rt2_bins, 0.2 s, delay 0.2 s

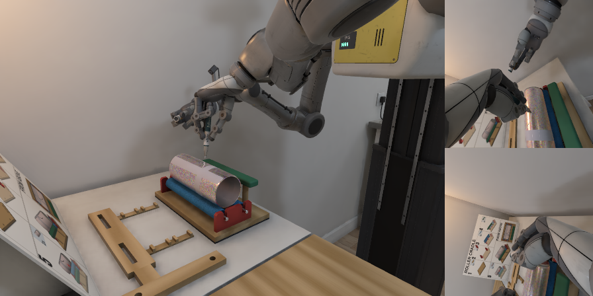R 545 -163 210, 47 88 -5, 73 -42 -53, 4, tips 17 40 134, 26 60 135, 7 60 135, -11 46 60. L 492 -47 186, 25 10 -96, -68 73 -10, 2, tips 17 -40 133, 26 -57 135, 6 -59 136, -11 -47 60. Base. Camera 633 617 351, -25 -93 -28, -97 26 1

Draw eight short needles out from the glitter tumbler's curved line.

0 128 128 128 128 128 128 255 128 128 128 128 128 128 128 128 128 128 128 128 126 127 127 132 119 128 255 128 128 128 128 128 128 128 128 128 128 128 128 128 128 128
